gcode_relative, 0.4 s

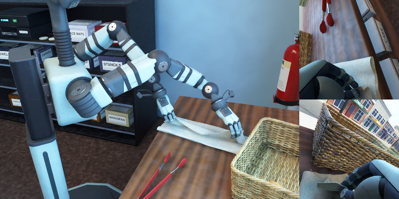R 603 -414 51, 24 -25 -94, -17 -96 21, 0, tips 13 36 102, 17 47 104, 4 47 104, -10 44 102. L 425 -169 35, 37 16 -92, 11 97 22, 0, tips 13 -35 103, 18 -47 105, 3 -46 105, -11 -42 102. Camera -61 -1083 673, 36 81 -46, 91 -42 -4

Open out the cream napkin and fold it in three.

T1 G91 G1 X-9.3 Y-13.9 Z0.9 A8.9 B-3.5 C-11.7 S0.5
T1 M100 (ring) 0.0 -0.9 0.0
T2 G91 G1 X-0.9 Y-1.4 Z0.2
